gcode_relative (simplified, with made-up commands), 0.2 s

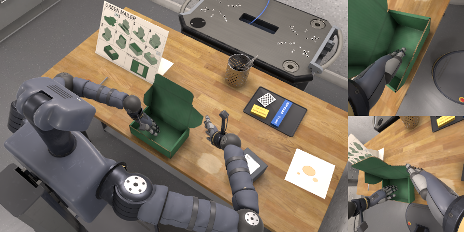R 479 -166 959, -30 88 -38, 80 1 -60, 28, tips 56 104 75, 26 141 100, 4 153 102, -18 145 97, -40 123 85. L 391 67 810, -41 23 -88, -77 43 47, 30, tips 55 -104 74, 27 -144 97, 4 -154 102, -17 -145 97, -40 -123 85. Base. Camera -102 -491 2063, 45 32 -83, 59 -81 0

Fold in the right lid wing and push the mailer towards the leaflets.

T1 G91 G1 X27.0 Y13.0 Z-4.6 A2.2 B1.3 C-2.6 S28.5
T2 G91 G1 X-1.9 Y-2.0 Z-20.9
